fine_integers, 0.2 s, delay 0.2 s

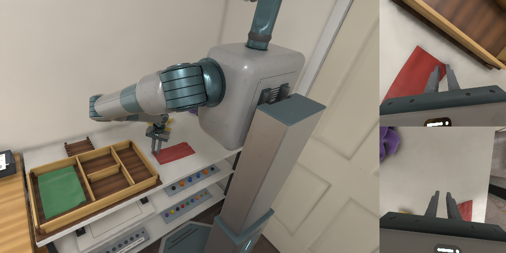R 578 -326 121, -22 13 -97, -91 33 25, 22. L 497 59 5, 6 5 -100, 76 65 8, 20. Base. Camera -319 550 855, 62 -56 -56, -60 -79 12
57835,-32564,12113,17163,-24753,-3613,2219,49728,5858,516,13000,28208,1092,1982,0,0,0

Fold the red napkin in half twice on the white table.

57866,-32540,12107,17159,-24745,-3614,2219,50069,6276,219,13058,28312,740,2780,-1,10,2
